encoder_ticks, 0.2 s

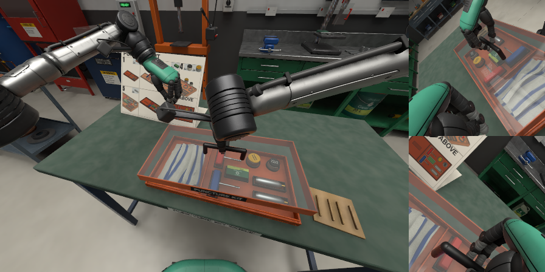R joints 133 31 -109 131 75 -87 110, 414 -52 981, 3 -7 -100, 98 -21 4, 8, tips 15 34 124, 24 57 126, 6 58 126, -10 43 56, -22 42 51. L joints 104 29 -81 56 124 -95 -77, 578 122 1022, 0 0 -100, 34 94 0, 0, tips 15 -58 118, 21 -44 122, 6 -49 124, -12 -51 121, -27 -53 109. Torso joints 211. Base. Head 0 34. Camera 160 1 1264, 72 0 -69, 0 -100 0
3560,2397,806,3534,2897,1058,3298,8,15,34,124,24,57,126,6,58,126,-10,43,56,-22,42,51,3235,2373,1123,2681,3457,970,1167,0,15,-58,118,21,-44,122,6,-49,124,-12,-51,121,-27,-53,109,211,0,0,2048,2049,2439

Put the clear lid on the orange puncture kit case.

3550,2381,806,3531,2890,1058,3311,0,17,51,118,22,48,123,6,50,122,-10,43,55,-22,42,51,3235,2374,1123,2683,3457,971,1168,0,20,-80,103,19,-29,114,5,-39,119,-12,-51,121,-27,-53,109,211,0,0,2048,2049,2438
